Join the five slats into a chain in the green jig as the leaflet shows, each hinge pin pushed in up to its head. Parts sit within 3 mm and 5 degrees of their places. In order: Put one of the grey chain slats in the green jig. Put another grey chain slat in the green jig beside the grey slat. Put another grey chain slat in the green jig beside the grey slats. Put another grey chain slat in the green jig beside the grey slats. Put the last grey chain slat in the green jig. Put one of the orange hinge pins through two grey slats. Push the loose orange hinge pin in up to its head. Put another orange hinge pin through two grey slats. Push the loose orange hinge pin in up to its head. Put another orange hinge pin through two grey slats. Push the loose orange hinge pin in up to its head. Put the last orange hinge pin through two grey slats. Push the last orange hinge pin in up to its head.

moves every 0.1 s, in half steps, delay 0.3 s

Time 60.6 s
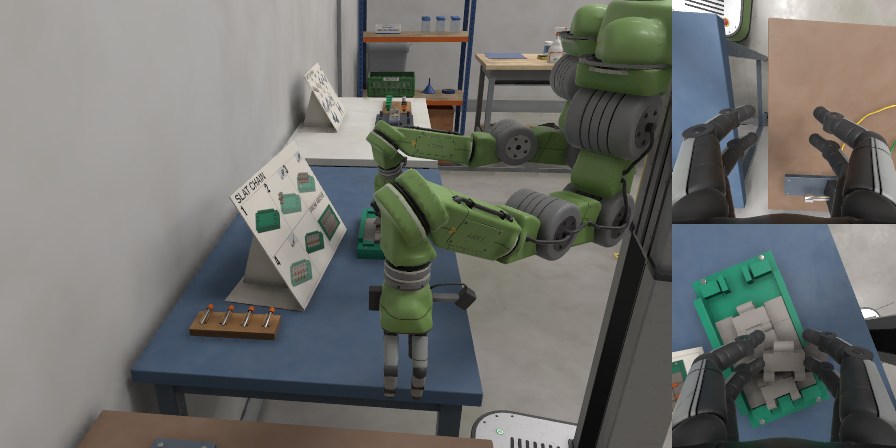C526 R536650579516593534591500459041t518471647i518528647m482531647r482468647e603595559 L522630397500600500493500400065t518540646i518460647m482460646r482540647e580593440

R495500579504474500500m500481495r500520495
R497500549503484501500
R500498524503492501500m500480495r500521495
R501498508503496501500
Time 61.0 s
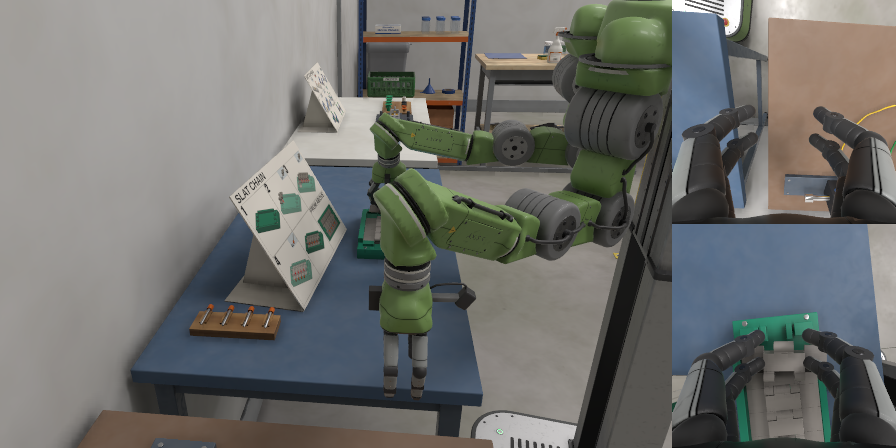C526 R534650603507592539599499484041t518471647i518528647m482531647r482468647e606597566 L522630397500600500493500400065t518540646i518460647m482460646r482540647e580593440

R502498504r500522495
Rm500479495r500522494
Rr500523494
R503500501m500478494
